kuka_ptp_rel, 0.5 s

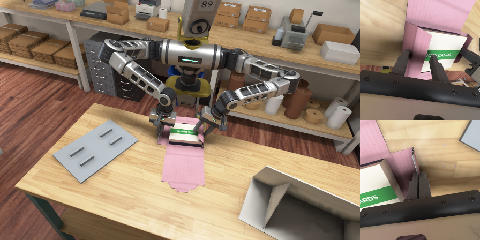R joints 112 21 -119 102 -76 74 71, 419 -95 21, 1 -14 -99, 5 -99 14, 2. L joints 100 47 -101 112 -74 61 -117, 411 92 55, 2 -42 -91, 4 -91 42, 44. Torso joints 346. Base. Camera 1106 27 750, -73 -4 -68, -11 99 7

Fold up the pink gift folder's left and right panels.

R: PTP_REL {A1 1.37, A2 4.79, A3 4.38, A4 1.59, A5 3.50, A6 -1.58, A7 -2.79}
R: GRIP(16.8)
L: PTP_REL {A1 3.97, A2 -7.84, A3 -3.47, A4 -2.01, A5 -4.21, A6 9.70, A7 7.28}
L: GRIP(53.6)
